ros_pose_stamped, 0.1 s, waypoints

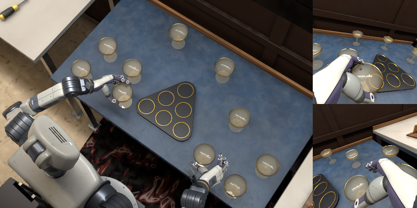R 453 -325 907, 43 60 -67, 82 -58 0, 96, tips 15 -12 123, 21 106 124, 4 106 125, -13 107 122, -28 104 102. L 454 133 895, 16 -73 -67, -98 -22 0, 80, tips 15 -3 124, 21 -102 125, 3 -92 125, -12 -92 122, -27 -90 109. Base. Camera 39 -521 2560, 26 28 -92, 65 -76 -5
right_pose: {position: {x: 0.4531, y: -0.3252, z: 0.9074}, orientation: {x: -0.812, y: -0.421, z: -0.360, w: 0.185}}
right_gripper: {position: 0.0960}
right_thumb: {thumb_x: 0.0150, thumb_y: -0.0121, thumb_z: 0.1231}
right_index: {index_x: 0.0211, index_y: 0.1057, index_z: 0.1242}
right_middle: {middle_x: 0.0040, middle_y: 0.1064, middle_z: 0.1253}
right_ring: {ring_x: -0.0125, ring_y: 0.1068, ring_z: 0.1216}
right_little: {little_x: -0.0281, little_y: 0.1044, little_z: 0.1022}
left_pose: {position: {x: 0.4538, y: 0.1332, z: 0.8945}, orientation: {x: 0.713, y: -0.570, z: 0.318, w: 0.254}}
left_gripper: {position: 0.0796}
left_thumb: {thumb_x: 0.0152, thumb_y: -0.0026, thumb_z: 0.1244}
left_index: {index_x: 0.0208, index_y: -0.1023, index_z: 0.1250}
left_middle: {middle_x: 0.0035, middle_y: -0.0922, middle_z: 0.1254}
left_ring: {ring_x: -0.0125, ring_y: -0.0922, ring_z: 0.1216}
left_little: {little_x: -0.0269, little_y: -0.0903, little_z: 0.1087}
base: {forward: 0.0000, left: 0.0000, turn_left: 0.000}

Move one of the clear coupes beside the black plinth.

right_pose: {position: {x: 0.4534, y: -0.3255, z: 0.9072}, orientation: {x: -0.810, y: -0.424, z: -0.361, w: 0.185}}
right_thumb: {thumb_x: 0.0149, thumb_y: -0.0120, thumb_z: 0.1231}
right_index: {index_x: 0.0211, index_y: 0.1056, index_z: 0.1243}
right_middle: {middle_x: 0.0039, middle_y: 0.1063, middle_z: 0.1253}
right_ring: {ring_x: -0.0126, ring_y: 0.1067, ring_z: 0.1216}
right_little: {little_x: -0.0282, little_y: 0.1043, little_z: 0.1022}
left_pose: {position: {x: 0.4800, y: 0.0895, z: 0.9130}, orientation: {x: 0.714, y: -0.569, z: 0.318, w: 0.256}}
left_gripper: {position: 0.0659}
left_thumb: {thumb_x: 0.0151, thumb_y: -0.0160, thumb_z: 0.1247}
left_index: {index_x: 0.0203, index_y: -0.0967, index_z: 0.1267}
left_middle: {middle_x: 0.0038, middle_y: -0.0863, middle_z: 0.1252}
left_ring: {ring_x: -0.0125, ring_y: -0.0924, ring_z: 0.1217}
left_little: {little_x: -0.0277, little_y: -0.0938, little_z: 0.1071}
base: {forward: -0.0006, left: 0.0000, turn_left: 0.000}
